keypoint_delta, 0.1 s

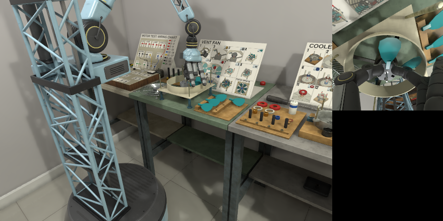R 98 423 1206, -10 99 -9, 32 -5 -95, 16, tips 0 -20 158, 30 121 161, 0 19 161, -30 116 165. Camera 1322, -4 45 89, 100 8 0

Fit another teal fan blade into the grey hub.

R500492500499500504502499495t500500500i500504496m500500500r500505496
